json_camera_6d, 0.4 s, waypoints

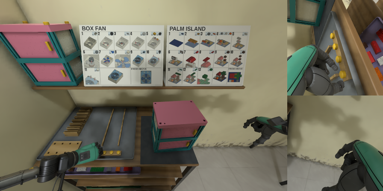R 503 181 463, -8 78 62, 27 -59 76, 49, tips 15 3 125, 15 90 125, 6 43 74, -10 40 66, -21 39 60. L -264 317 552, -15 31 94, -97 14 -20, 14, tips 15 -26 124, 15 -67 125, 6 -44 74, -10 -40 66, -21 -39 60. Base. Head -6 36. Camera 1428, 0 -79 -61
{"right": {"position": [0.503, 0.181, 0.463], "rotation": [-0.960, -0.226, 0.165, 0.270, -0.587, 0.764], "gripper": 0.049, "thumb": [0.015, 0.003, 0.125], "index": [0.015, 0.090, 0.125], "middle": [0.006, 0.043, 0.074], "ring": [-0.010, 0.040, 0.066], "little": [-0.021, 0.039, 0.060]}, "left": {"position": [-0.264, 0.317, 0.552], "rotation": [0.198, 0.941, -0.274, -0.968, 0.144, -0.204], "gripper": 0.014, "thumb": [0.015, -0.026, 0.124], "index": [0.015, -0.067, 0.125], "middle": [0.006, -0.044, 0.074], "ring": [-0.010, -0.040, 0.066], "little": [-0.021, -0.039, 0.060]}, "base": [0.000, 0.000, 0.000], "head": [-0.106, 0.628]}

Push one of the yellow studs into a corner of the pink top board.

{"right": {"position": [0.503, 0.181, 0.463], "rotation": [-0.960, -0.226, 0.165, 0.270, -0.587, 0.764], "gripper": 0.048, "thumb": [0.015, 0.003, 0.125], "index": [0.015, 0.090, 0.125], "middle": [0.006, 0.043, 0.074], "ring": [-0.010, 0.040, 0.066], "little": [-0.021, 0.039, 0.060]}, "left": {"position": [-0.264, 0.325, 0.558], "rotation": [0.199, 0.941, -0.274, -0.968, 0.145, -0.203], "gripper": 0.014, "thumb": [0.015, -0.026, 0.124], "index": [0.015, -0.067, 0.125], "middle": [0.006, -0.043, 0.075], "ring": [-0.011, -0.040, 0.066], "little": [-0.021, -0.039, 0.059]}, "base": [0.000, 0.000, 0.000], "head": [-0.106, 0.628]}
